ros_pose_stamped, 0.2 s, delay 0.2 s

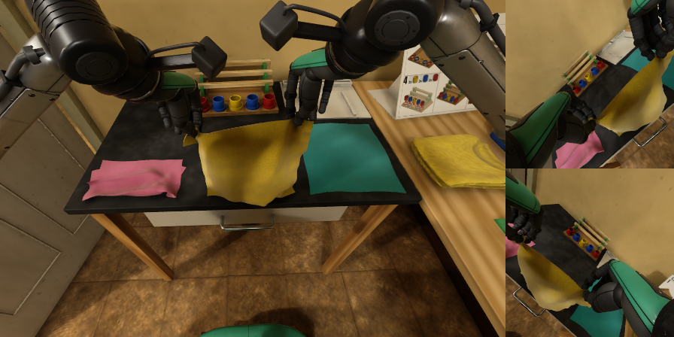R 452 -101 1044, 0 3 -100, 99 17 0, 0, tips 16 43 123, 24 54 125, 2 49 126, -13 46 122, -28 49 109. L 450 87 1019, 0 -3 -100, -98 18 -1, 0, tips 17 -48 120, 21 -60 126, 4 -53 124, -12 -51 122, -28 -53 109. Base. Head -3 42. Camera 141 -4 1281, 64 -4 -76, -5 -100 1
right_pose: {position: {x: 0.4518, y: -0.1012, z: 1.0436}, orientation: {x: -0.644, y: -0.765, z: -0.013, w: 0.012}}
right_gripper: {position: 0.0000}
right_thumb: {thumb_x: 0.0163, thumb_y: 0.0427, thumb_z: 0.1228}
right_index: {index_x: 0.0242, index_y: 0.0536, index_z: 0.1251}
right_middle: {middle_x: 0.0018, middle_y: 0.0485, middle_z: 0.1261}
right_ring: {ring_x: -0.0129, ring_y: 0.0465, ring_z: 0.1216}
right_little: {little_x: -0.0276, little_y: 0.0492, little_z: 0.1092}
left_pose: {position: {x: 0.4505, y: 0.0866, z: 1.0193}, orientation: {x: 0.640, y: -0.768, z: 0.013, w: 0.010}}
left_gripper: {position: 0.0000}
left_thumb: {thumb_x: 0.0172, thumb_y: -0.0475, thumb_z: 0.1205}
left_index: {index_x: 0.0214, index_y: -0.0599, index_z: 0.1258}
left_middle: {middle_x: 0.0041, middle_y: -0.0531, middle_z: 0.1238}
left_ring: {ring_x: -0.0120, ring_y: -0.0513, ring_z: 0.1216}
left_little: {little_x: -0.0280, little_y: -0.0527, little_z: 0.1090}
base: {forward: 0.0000, left: 0.0000, turn_left: 0.000}
head: {pan: -0.052, tilt: 0.733}

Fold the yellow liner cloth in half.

right_pose: {position: {x: 0.4848, y: -0.1024, z: 1.0029}, orientation: {x: -0.645, y: -0.764, z: -0.012, w: 0.012}}
right_thumb: {thumb_x: 0.0183, thumb_y: 0.0672, thumb_z: 0.1107}
right_index: {index_x: 0.0202, index_y: 0.0387, index_z: 0.1184}
right_middle: {middle_x: 0.0044, middle_y: 0.0391, middle_z: 0.1209}
right_little: {little_x: -0.0274, little_y: 0.0496, little_z: 0.1092}
left_pose: {position: {x: 0.4803, y: 0.0864, z: 0.9805}, orientation: {x: 0.641, y: -0.768, z: 0.012, w: 0.012}}
left_thumb: {thumb_x: 0.0186, thumb_y: -0.0650, thumb_z: 0.1114}
left_index: {index_x: 0.0199, index_y: -0.0415, index_z: 0.1186}
left_middle: {middle_x: 0.0046, middle_y: -0.0488, middle_z: 0.1217}
left_ring: {ring_x: -0.0120, ring_y: -0.0521, ring_z: 0.1216}
left_little: {little_x: -0.0279, little_y: -0.0532, little_z: 0.1091}
base: {forward: 0.0001, left: 0.0000, turn_left: 0.000}
